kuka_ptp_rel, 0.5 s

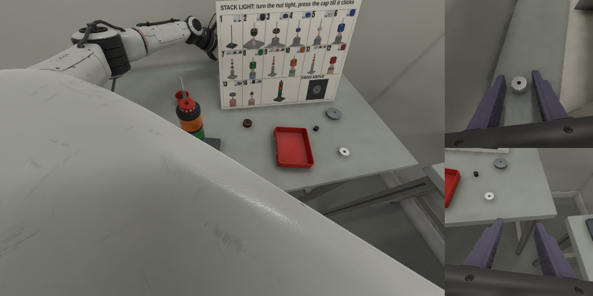R joints 54 97 -54 132 -91 42 -173, 450 -292 167, 60 38 -70, 53 -85 0, 50. L joints 68 45 -78 45 124 -36 -55, 737 368 20, 69 -38 -62, -49 -87 0, 42. Torso joints 314. Base. Head 35 60. Camera 125 38 466, 41 29 -87, 57 -82 0

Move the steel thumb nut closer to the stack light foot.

L: PTP_REL {A1 0.00, A2 -0.04, A3 0.02, A4 -0.06, A5 0.02, A6 -0.03, A7 -0.03}
L: GRIP(39.6)
